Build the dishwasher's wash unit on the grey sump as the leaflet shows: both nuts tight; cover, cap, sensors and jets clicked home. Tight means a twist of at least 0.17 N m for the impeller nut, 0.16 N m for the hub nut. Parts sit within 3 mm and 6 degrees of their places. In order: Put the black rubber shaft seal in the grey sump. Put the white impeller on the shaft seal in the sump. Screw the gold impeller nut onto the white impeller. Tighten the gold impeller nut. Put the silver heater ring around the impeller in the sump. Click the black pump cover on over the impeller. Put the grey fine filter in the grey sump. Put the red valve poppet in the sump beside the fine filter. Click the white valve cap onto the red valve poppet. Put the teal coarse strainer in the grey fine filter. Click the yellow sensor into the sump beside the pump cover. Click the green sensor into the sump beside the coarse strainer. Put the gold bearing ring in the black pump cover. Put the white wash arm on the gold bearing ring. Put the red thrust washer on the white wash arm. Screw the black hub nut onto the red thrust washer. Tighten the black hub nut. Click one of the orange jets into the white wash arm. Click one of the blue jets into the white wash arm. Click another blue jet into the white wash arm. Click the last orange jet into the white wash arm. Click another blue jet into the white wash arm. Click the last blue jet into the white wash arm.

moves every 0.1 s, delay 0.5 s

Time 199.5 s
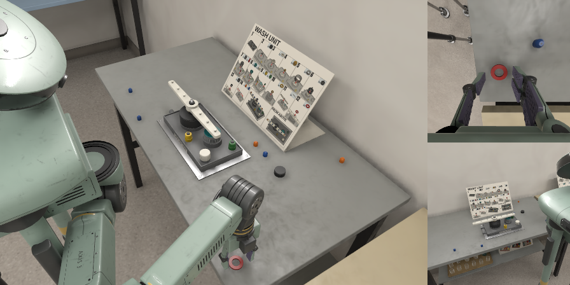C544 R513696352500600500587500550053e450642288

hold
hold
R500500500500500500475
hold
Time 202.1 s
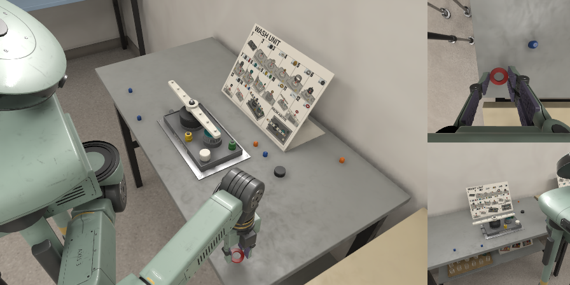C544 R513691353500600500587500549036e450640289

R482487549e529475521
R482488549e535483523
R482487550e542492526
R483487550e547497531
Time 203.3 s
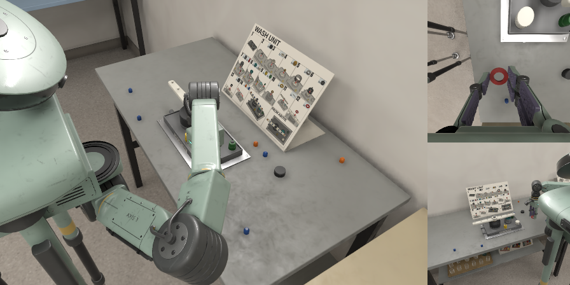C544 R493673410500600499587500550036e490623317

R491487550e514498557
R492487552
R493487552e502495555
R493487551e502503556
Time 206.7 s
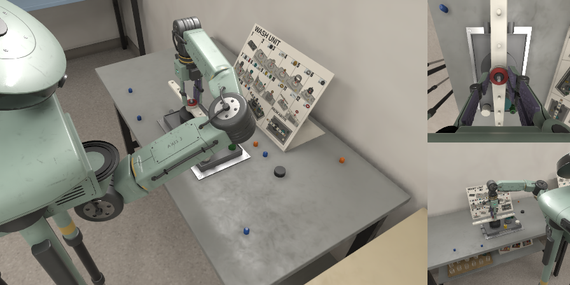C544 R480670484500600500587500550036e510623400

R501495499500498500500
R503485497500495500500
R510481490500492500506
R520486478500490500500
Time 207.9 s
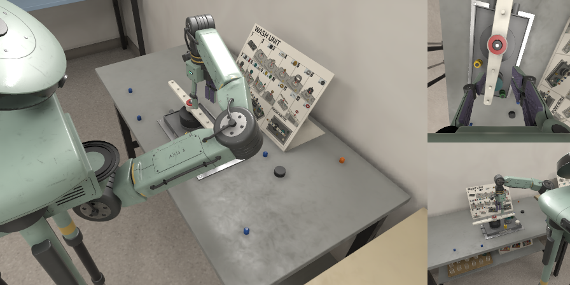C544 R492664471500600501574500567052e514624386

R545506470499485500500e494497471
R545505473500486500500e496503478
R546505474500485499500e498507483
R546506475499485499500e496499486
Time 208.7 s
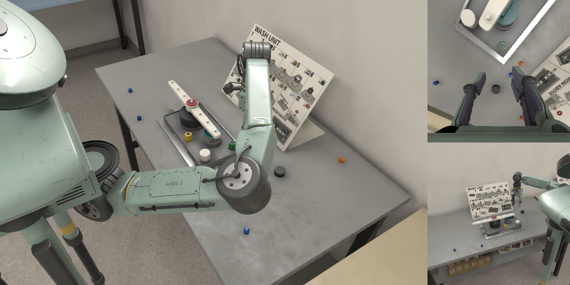C544 R529668441499600501537500593052e514630355

R507544497500499499500
R502534500
R500519500
R499508500
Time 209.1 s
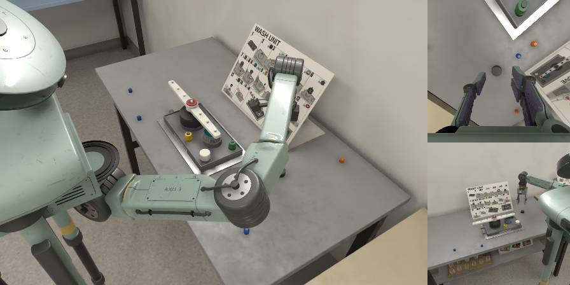C544 R548674431500600500516500599052e514633350

hold
hold
R500505501
R500510501
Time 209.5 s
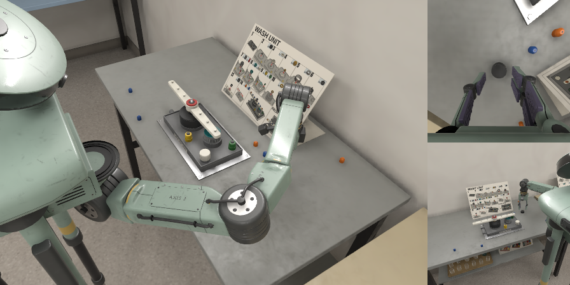C544 R552692429500600500513500599052e515642347

R499512500
R499511500
R500507500
R500503500
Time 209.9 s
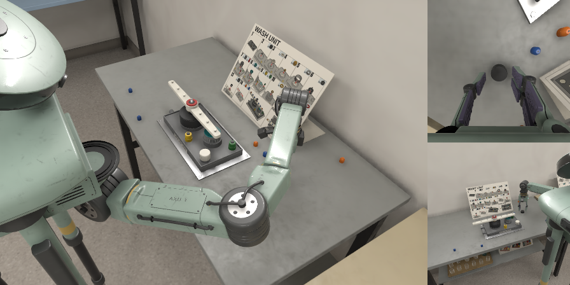C544 R552694429500600500513500599052e515643347

R500501500
R500500500500500500478
R500500500
hold
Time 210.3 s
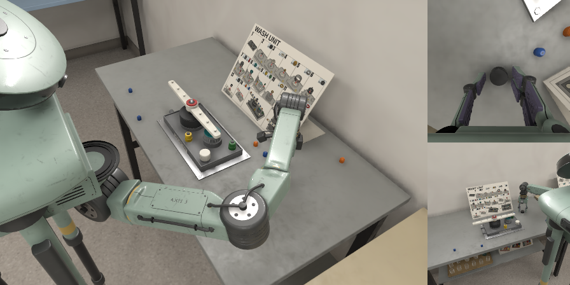C544 R552698429500600500513500599052e516646346

hold
hold
hold
R500499500
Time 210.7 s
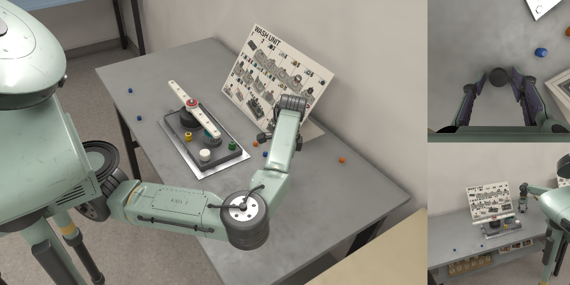C544 R552699429500600500513500599052e516646346

R500491500
R500483500
R500480500
R500482500
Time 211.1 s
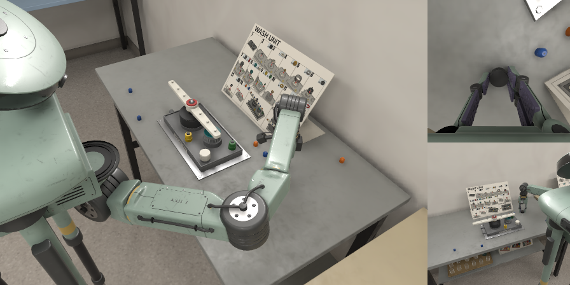C544 R552699429500600500513500599035e516646346

R500489500
hold
hold
hold
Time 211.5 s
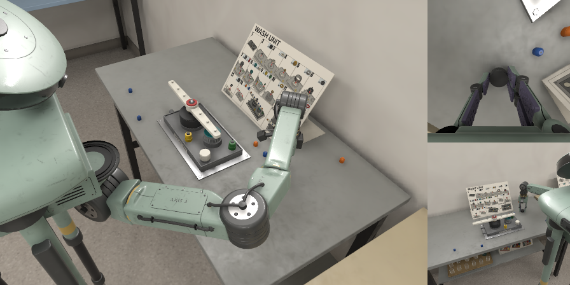C544 R552696429500600500513500599034e515644347

R495492504500496500500
R489485508500491500500
R480482515500486500500
R473484521500483500500
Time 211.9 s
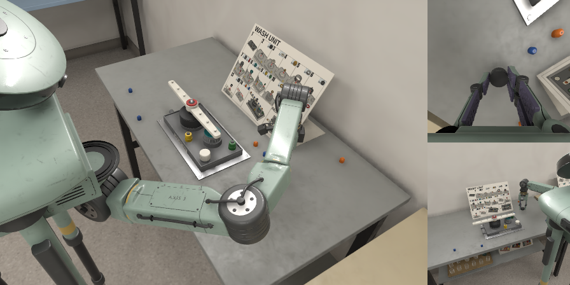C544 R552690429500600500513500599034e515642347

R469485524500482500500
R468485524500481500500
R468485524500482500500
R468485524500482501500
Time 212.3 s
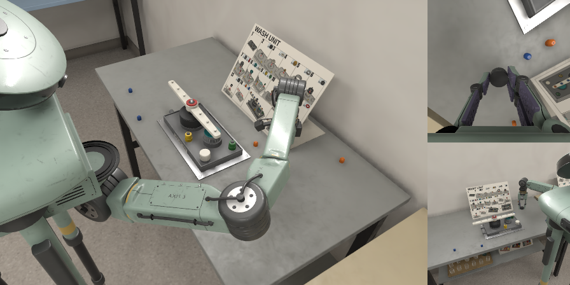C544 R548686431500600500504500600034e515640348

R468485524500482501500
R468485524500481500500
R468485524500482500500
R469485524500482500500
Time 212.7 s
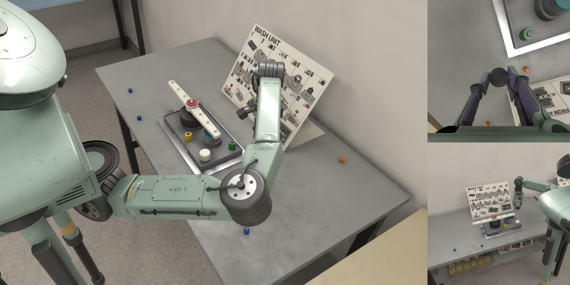C544 R535679442501600500476500597034e516637354

R468485524500482500500
R468485524500482500500
R468485524500482501500
R469485524500482501500
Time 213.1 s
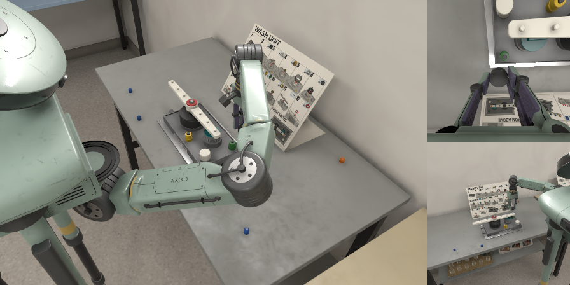C544 R521673452501600500450500587034e517634363

R469485524500481500500
R468486524500482500500
R468485524500482500500
R468486524500482500500
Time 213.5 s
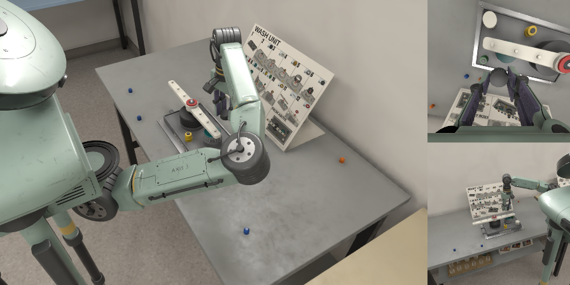C544 R507666463501600500429500570034e517630375

R470493522501484500500
R474502519501487500500
R483512513500492500500
R493518506
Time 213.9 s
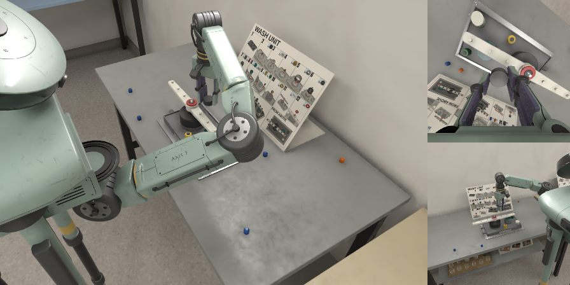C544 R493660473500600500412500548034e515627389

R498514502
R500506500
hold
hold
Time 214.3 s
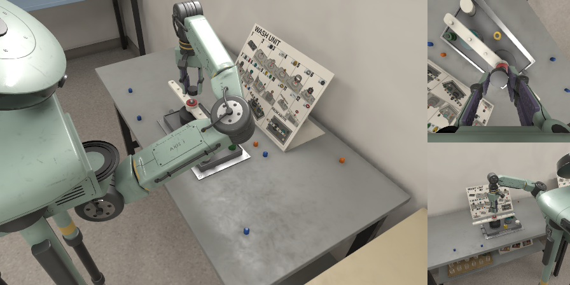C544 R480659483501600500404501526034e511626403

R500503500500500501500
R500506500499500501500
R500507500
R500505500
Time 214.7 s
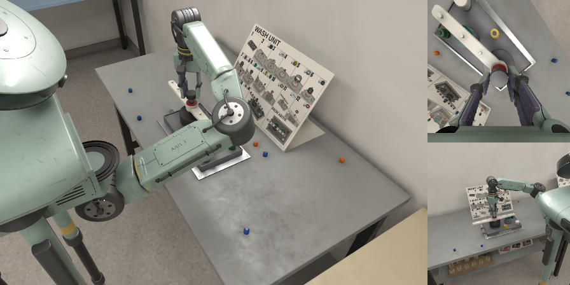C544 R480663483500600500403500526034e511628403

R500503500
hold
hold
hold
R500503500
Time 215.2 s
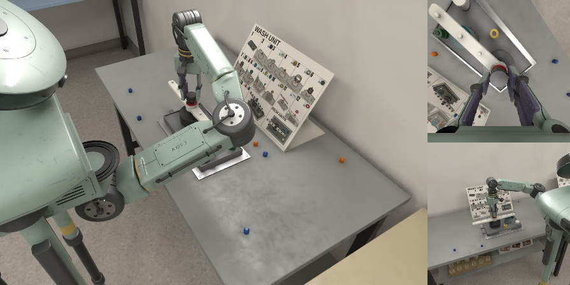C544 R480665483499600499403500526034e512629403

R500506500501501500500
R500505500501508500500
R500502500501518500500
R500503500500532500500
R500503500500546500500
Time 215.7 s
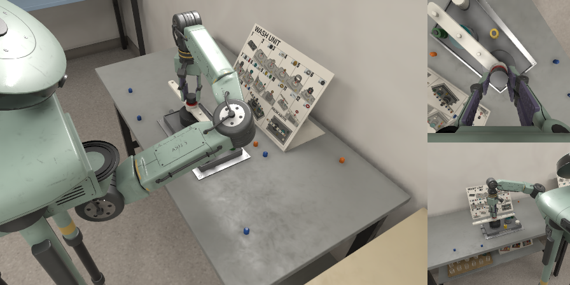C544 R480666483500600499403500526034e512630403

R500503500500552500500e494481493
R500503500500553500500
R500503500500554500500e497491497
R500503501500554500500e499497499
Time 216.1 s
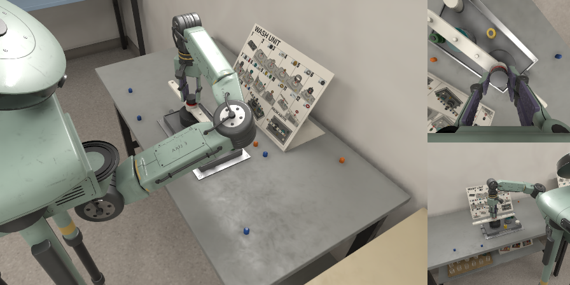C544 R480667483500600500408500539034e512629402

R500503501500554500500e501502500
R500503501500553500500e501502500
R500503501500555500500e499498500
R500503501500554500500e501501499
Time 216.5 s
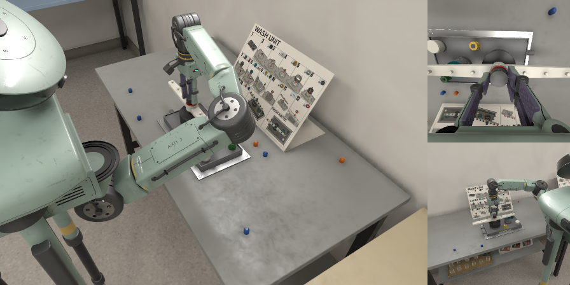C544 R480667483500600500457500591034e510622400

R501503500501554500500e501501499
R501503500501553500500e501502499
R501503500500555500500e500501499
R501503500500554500500e501503501
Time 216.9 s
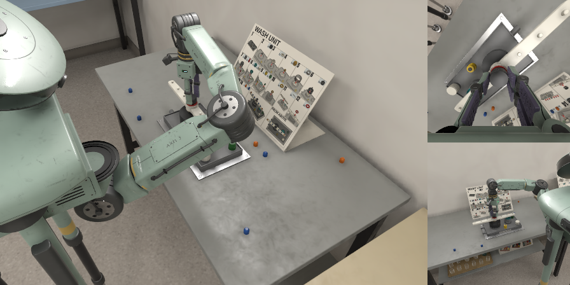C544 R480667483500600500544500590034e509621400

R501503500500554500500
R501503500500555500500e501501500
R501503500500554500500e501502500
R501503500500553500500e502505500
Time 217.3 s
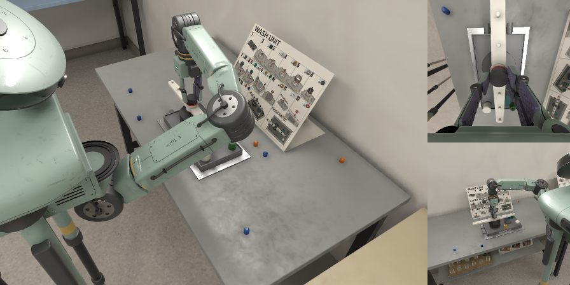C544 R480667484500600500592500539034e509621400

R501503500500554500500e501501499
R501503500500554500500e502504500
R501503499500554500500e500499498
R501503499500555500500e500500498
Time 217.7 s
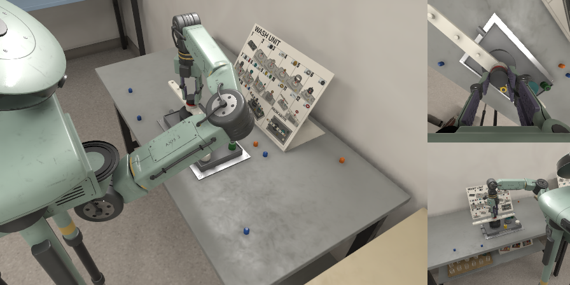C544 R480667484500600500592500460034e509621400

R500503499500554500500e501501499
R500503499500551500500
R500503499500532500500
hold
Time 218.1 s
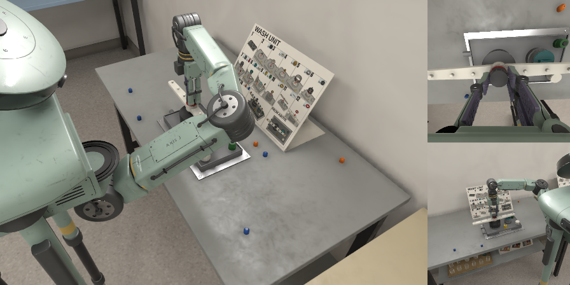C544 R480667484500600500536500407034e510622400

hold
R500502500
R500502500500500500515
R500502500500500500510
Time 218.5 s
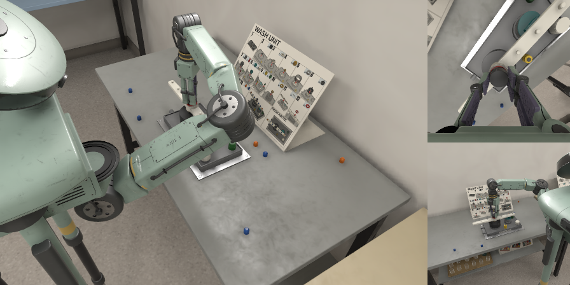C544 R480667483500600500459500409034e509620399

hold
hold
R500500500500497500500
R500500500500479500500
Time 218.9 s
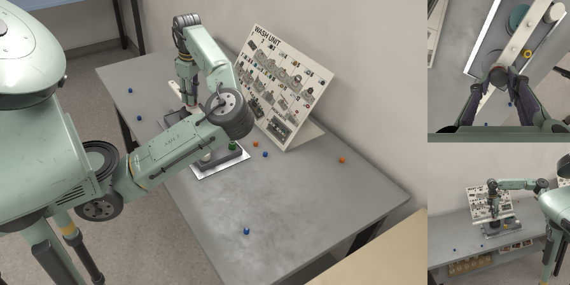C544 R480667483500600500450500413034e509619399

R500500500500460500500
R500500500500451500500
R500500500500450500500e506519506
R500500500500450500500
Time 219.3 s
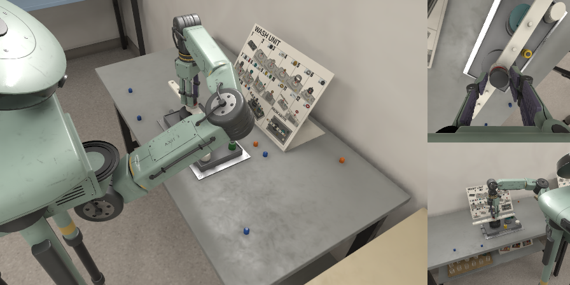C544 R480668483500600500451500413045e509619399

R500500500500449500500
R500500500500449500500
R500500500500449500500e500501501
R500501500500451499500
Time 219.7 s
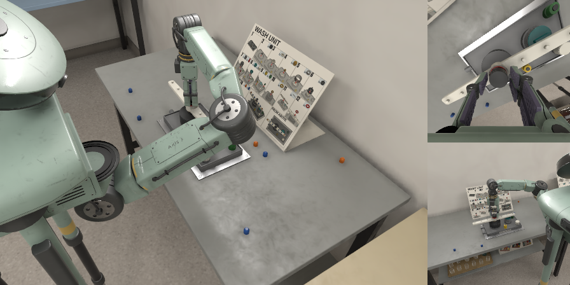C544 R480667483500600500508500400045e511624400

R500500500500450499500e499495498
R500500500500449500500
R500499500500450500500e501503501
R500500500500449500500e500499499
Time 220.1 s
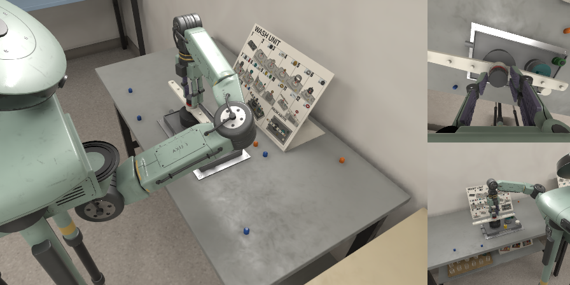C544 R480667483499600500575500434045e512631403

R500500500500449500500
R500500500500449500500e500500500
R500500500500450500500e499496499
R500500499500450500500
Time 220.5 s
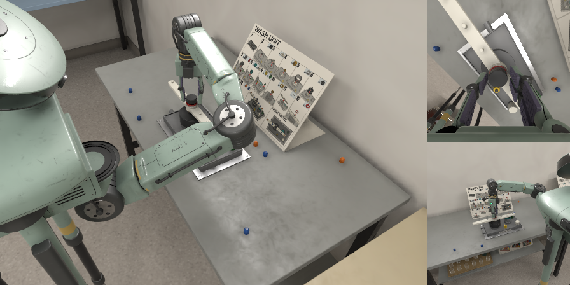C544 R480667483500600500600500504045e512630402

R499500500500449500500e499498500
R500500501500450500500
R500499500500449499500e500501501
R500500500500448500500e499496499
